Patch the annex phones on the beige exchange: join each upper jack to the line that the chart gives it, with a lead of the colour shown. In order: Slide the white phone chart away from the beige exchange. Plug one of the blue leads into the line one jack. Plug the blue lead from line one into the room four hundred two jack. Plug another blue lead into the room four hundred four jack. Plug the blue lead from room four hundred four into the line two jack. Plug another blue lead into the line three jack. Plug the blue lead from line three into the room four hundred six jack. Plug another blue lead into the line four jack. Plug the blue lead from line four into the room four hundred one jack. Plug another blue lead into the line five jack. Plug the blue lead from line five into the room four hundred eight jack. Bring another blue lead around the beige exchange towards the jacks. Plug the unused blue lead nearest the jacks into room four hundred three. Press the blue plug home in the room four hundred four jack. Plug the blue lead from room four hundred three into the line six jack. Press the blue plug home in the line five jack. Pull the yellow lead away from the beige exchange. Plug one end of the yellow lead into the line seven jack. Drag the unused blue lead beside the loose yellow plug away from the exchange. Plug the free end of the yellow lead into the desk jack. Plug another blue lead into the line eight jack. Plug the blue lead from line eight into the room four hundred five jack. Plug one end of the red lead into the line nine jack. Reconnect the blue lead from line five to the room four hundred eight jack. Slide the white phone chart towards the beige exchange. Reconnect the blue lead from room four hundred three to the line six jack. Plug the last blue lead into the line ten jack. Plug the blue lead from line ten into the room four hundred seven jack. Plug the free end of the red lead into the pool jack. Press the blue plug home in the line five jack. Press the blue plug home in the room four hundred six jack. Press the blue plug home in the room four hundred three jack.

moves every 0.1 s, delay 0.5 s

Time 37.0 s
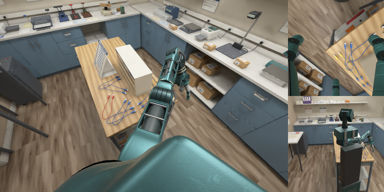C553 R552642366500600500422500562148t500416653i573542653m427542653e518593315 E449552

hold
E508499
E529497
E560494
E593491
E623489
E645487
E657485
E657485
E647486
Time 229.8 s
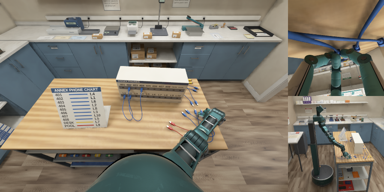C551 R612684362500567574431446549009t500491653i516509654m510494634e551623285 E500550

R496465477508504499500
R495466476509504499500
R494468475509504499500
R495468477509505499500
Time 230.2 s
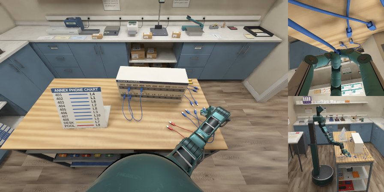C551 R611671358503563578432444548009t500491653i516509654m510494634e547630279 E500550

R496467478510505498500
R496465483510505498500
R496463486510506498500
R495462490511506497500
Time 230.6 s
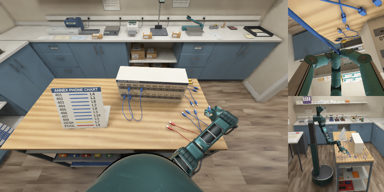C551 R609656349509554584434440545009t500491653i516509654m510494634e543637271 E500550

R495462491511507497500
R494461492510507497500
R493461492510507496500
R493461494510506495500
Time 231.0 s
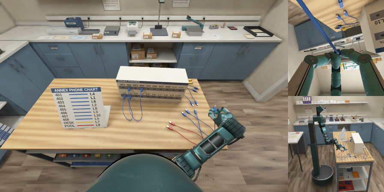C551 R608642340517542589436436542009t500491653i516509654m510494634e539641265 E500550

R493462496510506496500
R491461499510505496500
R489461502510503496500
R488461506510502495500
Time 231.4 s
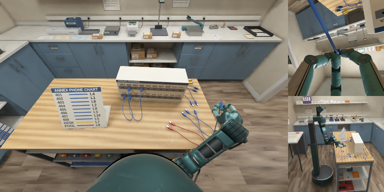C551 R606625336527527592437432538009t500491653i516509654m510494634e538642263 E500550

R487461510509502495500
R487463514508502496500
R487466516508501496500
R487469519507500496500
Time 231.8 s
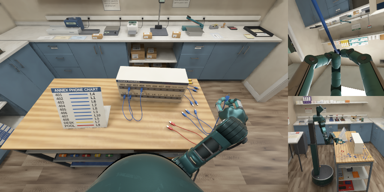C551 R603609334537512592437431534009t500491653i516509654m510494634e537642264 E500550

R486470521507500497500
R489476518505500497500
R492485512503501498500
R496493506
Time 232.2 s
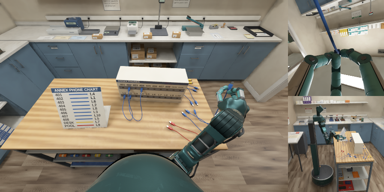C551 R598592337540498592433431527009t500491653i516509654m510494634e538639270 E500550

hold
hold
hold
hold
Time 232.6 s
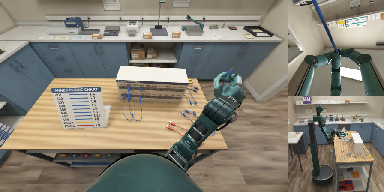C551 R593580345540488591430432521009t500491653i516509654m510494634e539636278 E500550

hold
R500498496500499500500
R501496491500498500500
R501492486501497500500
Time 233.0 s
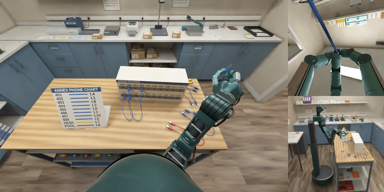C551 R592578347540486590430432521009t500491653i516509654m510494634e538635279 E500550

R501489482501497499500
R501486481501497499500
R500485482502497499500
R499483485502497499500
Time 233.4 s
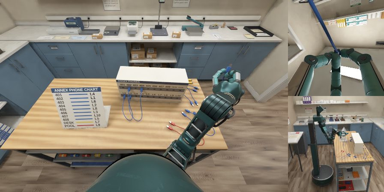C551 R592578346540487591430432521009t500491653i516509654m510494634e539635279 E500550

R499482487502497499500
R499481488502497499500
R499480489503498499500
R498479491504498499500
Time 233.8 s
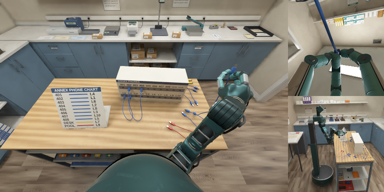C551 R592574339536485592428432517009t500491653i516509654m510494634e543634277 E500550

R496480493503498499500
R496484495502499499500
R498490497502500499500
R499495499
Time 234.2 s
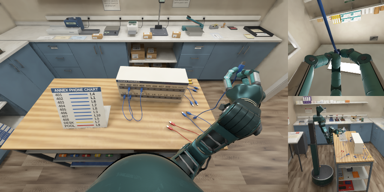C551 R592567334532482593427433512009t500491653i516509654m510494634e550630275 E500550

hold
hold
hold
hold
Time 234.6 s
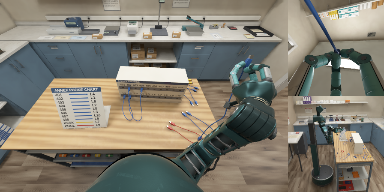C551 R591559330530477593426433508009t500491653i516509654m510494634e555626275 E500550

hold
hold
hold
hold
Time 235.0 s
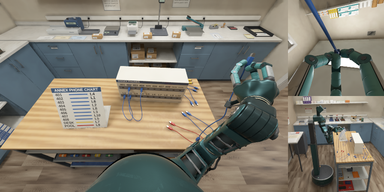C551 R590557330530476592425434507009t500491653i516509654m510494634e555625275 E500550

hold
hold
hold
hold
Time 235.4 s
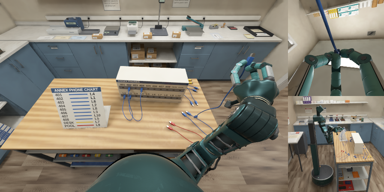C551 R590557330530476592425434507009t500491653i516509654m510494634e555625275 E500550

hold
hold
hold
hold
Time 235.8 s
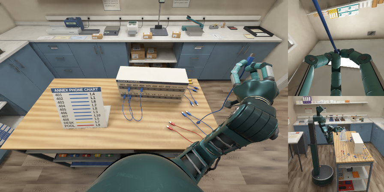C551 R590558330530476592425434507009t500491653i516509654m510494634e555625275 E500550

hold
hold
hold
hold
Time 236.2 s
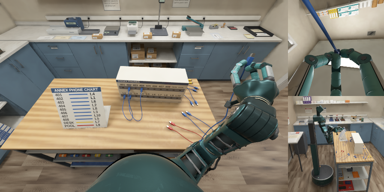C551 R590558330530476592425434507009t500491653i516509654m510494634e555625275 E500550

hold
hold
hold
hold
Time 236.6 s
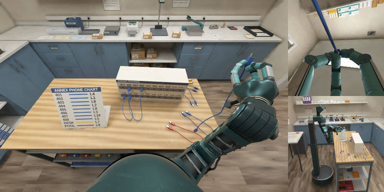C551 R590558330530476592425434507009t500491653i516509654m510494634e555625275 E500550

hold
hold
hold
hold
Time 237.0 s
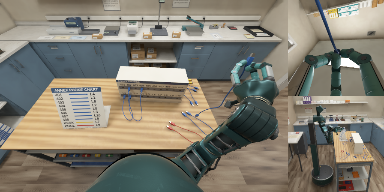C551 R590558330530476592425434507009t500491653i516509654m510494634e555625275 E500550

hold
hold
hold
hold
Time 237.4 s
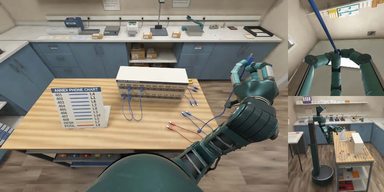C551 R590558330530476592425434507009t500491653i516509654m510494634e555625275 E500550

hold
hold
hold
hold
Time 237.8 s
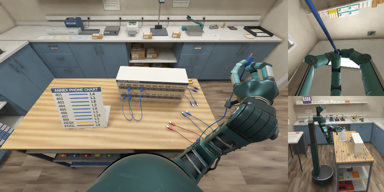C551 R590558330530476592425434507009t500491653i516509654m510494634e555625275 E500550

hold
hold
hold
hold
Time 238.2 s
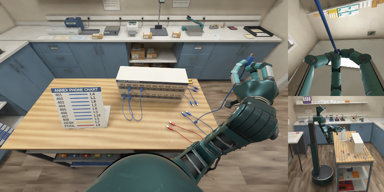C551 R590558330530476592425434507009t500491653i516509654m510494634e555625275 E500550

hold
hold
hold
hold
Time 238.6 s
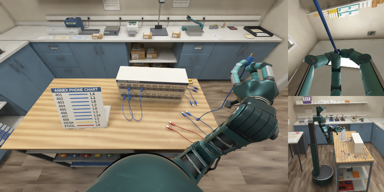C551 R590558330530476592425434507009t500491653i516509654m510494634e555625275 E500550

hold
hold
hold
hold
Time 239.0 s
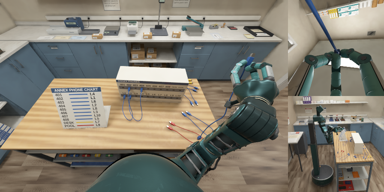C551 R590558330530476592425434507009t500491653i516509654m510494634e555625275 E500550

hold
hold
R496498508500499500500
R492497516499498500500
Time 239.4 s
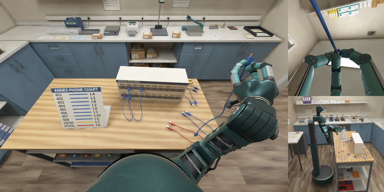C551 R590558330530476592425434507009t500491653i516509654m510494634e555625275 E500550

R485497525499497500500
R480497530499496501500
R477497533499495501500
R477497533498495500500
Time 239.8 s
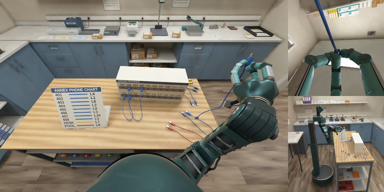C551 R590558330530476592425434507009t500491653i516509654m510494634e555625275 E500550

R476499533498496500500
R476500533499496500500
R475501533499496501500
R475502532499496501500
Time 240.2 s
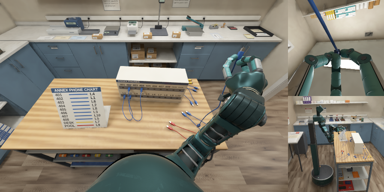C551 R585556339526477594426433505009t500491653i516509654m510494634e552624282 E500550

R474503531499496500500
R474504531499496500500
R472505529499495500500
R471508525498495500500
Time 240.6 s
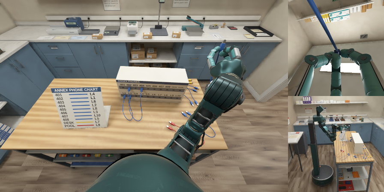C551 R575556353520480596426433501009t500491652i516509654m510494634e545622292 E500550

R473517514497496501500
R475526504495497501500
R480533496495497501500
R483536494494498501500
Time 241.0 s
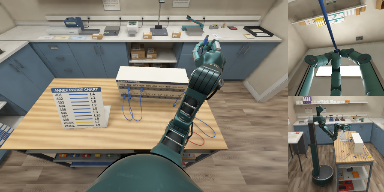C551 R564557366515481597426433498009t500491652i516509654m510494634e536621299 E500550

R485537492494498501500
R485536490494498501500
R485536487494497500500
R484536485493497500500
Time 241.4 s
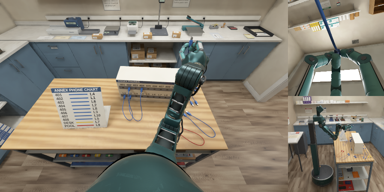C551 R552564372509485599427432497009t500491652i516509654m510494634e528624300 E500550

R485535484493498501500
R486534483493498501500
R486534485493497501500
R486535487493497501500
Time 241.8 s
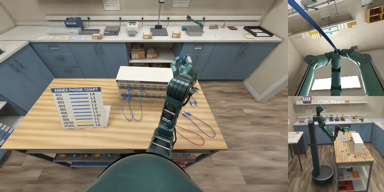C551 R546579369506494600428431500009t500491652i516509654m510494634e522633292 E500550

R486536491493497502500
R486537495494496504500
R487536497495495509500
R488536497495495513500
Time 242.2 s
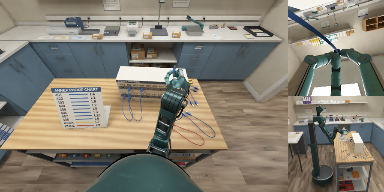C551 R540594363503503600428431505009t500491652i516509654m510494634e517641282 E500550

R489533497495496516500
R489530498495496517500
R489529500496496517500
R490528501496496516500
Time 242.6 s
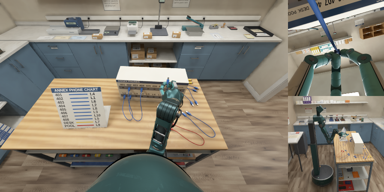C551 R534609359498513599430429508009t500491652i516509654m510494634e512647271 E500550

R491526501496495517500
R492524501496495517500
R492524501497495517500
R492524501497496516500
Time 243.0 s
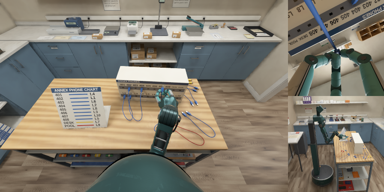C551 R528623357489518598446417509009t500491652i516509654m510494634e511649264 E500550

R491525502496495516500
R491524505496495517500
R492523507497495517500
R493522508497495516500
